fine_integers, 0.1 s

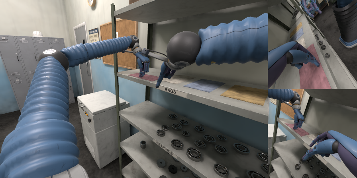R 474 399 1413, 17 51 -85, 86 34 37, 25, tips 16 13 144, 15 69 142, 6 35 80, -9 32 70. L 595 650 1378, -1 3 -100, -17 98 3, 0, tips 16 -32 144, 16 -41 142, 6 -37 75, -9 -35 58. Camera 55 80 1553, 60 73 -33, 77 -64 0
47380,39905,141265,-15258,-24659,-8117,2461,1571,1251,14428,1507,6877,14241,607,3545,8010,-868,3161,7040,59521,65013,137813,2709,-31239,-457,0,1578,-3153,14400,1553,-4122,14166,643,-3733,7462,-890,-3546,5760

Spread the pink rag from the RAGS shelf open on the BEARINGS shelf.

47386,39922,141256,-15262,-24660,-8109,2264,1459,1486,14460,1510,6873,14256,639,3482,8015,-869,3157,7013,59555,65017,137937,2709,-31240,-442,0,1766,-6330,13896,2097,-1475,12530,713,-3715,7105,-888,-3593,5720
